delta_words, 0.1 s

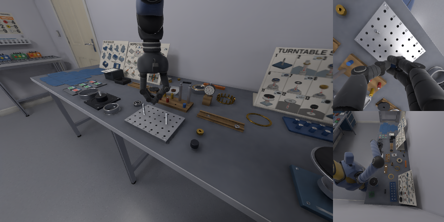R -49 222 422, 0 100 0, -99 0 -15, 0, tips 0 -5 174, 15 6 176, -15 4 175. Base. Head -3 34. Camera 314, 0 56 83, 100 0 0

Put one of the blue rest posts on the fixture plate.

R right 1 up 1 ccw 3t500510495i500493497m500494497
